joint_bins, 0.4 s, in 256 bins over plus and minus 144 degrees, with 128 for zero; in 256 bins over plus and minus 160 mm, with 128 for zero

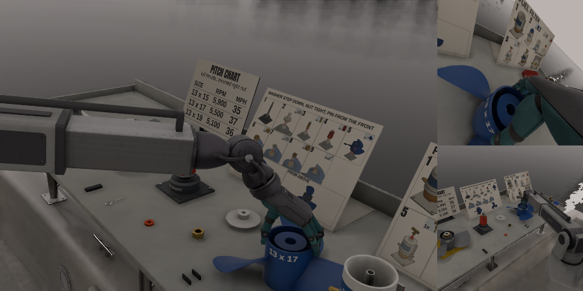R joints 49 83 205 -13 -49 22, 554 -608 915, -1 0 -100, 41 -91 -1, 93, tips 15 -4 123, 22 107 117, 4 105 123, -13 102 120, -28 99 100. Torso joints 694. Base. Camera -207 -883 1470, 79 48 -39, 53 -85 4

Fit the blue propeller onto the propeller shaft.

127 130 120 128 126 129 220 128 128 128 128 128 128 128 128 128 128 128 128 128 129 128 128 128 128 128
